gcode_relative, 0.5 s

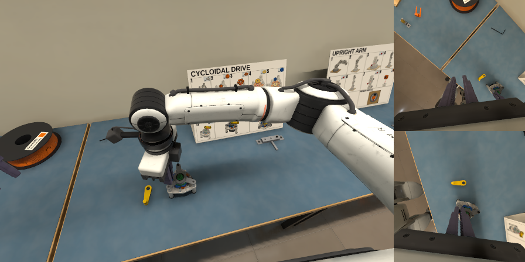R 375 38 127, 0 0 -100, 96 -29 0, 6. L 330 311 305, 0 0 -100, 82 -58 0, 21. Base. Head -9 48. Camera 148 -12 574, 66 -10 -74, -15 -99 0

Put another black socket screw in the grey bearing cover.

T1 G91 G1 X-4.6 Y5.7 Z-9.6 A-0.4 B-0.1 C0.8 S3.6
